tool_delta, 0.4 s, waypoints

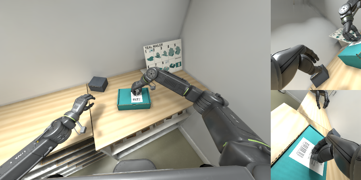R 9 493 404, 0 100 0, -100 0 1, 5, tips 12 30 104, 18 48 105, 3 49 106, -11 48 102, -23 51 92. L -247 433 301, 20 67 71, -17 74 -65, 18, tips 13 -24 105, 18 -54 105, 4 -54 105, -10 -54 102, -23 -57 91. Base. Head -3 48. Camera 1445, 0 74 67, 100 0 0

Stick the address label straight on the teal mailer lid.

R499499504500500500500t500500500i500500500m500500500r500500500l500500500 L500500500t500499499m500500499r500500500l500500500 B500500500 E499500
